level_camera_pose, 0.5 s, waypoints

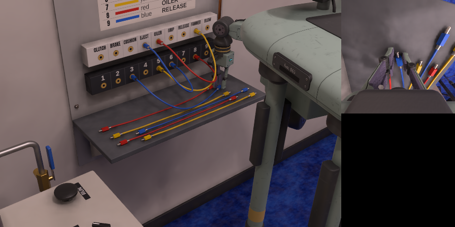R 199 816 1543, 0 100 0, 75 0 -67, 20. Base. Camera 1637, 0 53 85, 100 1 0
R550704636500600500575500433020 B500500500

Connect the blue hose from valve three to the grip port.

R552704634500600500575500433020
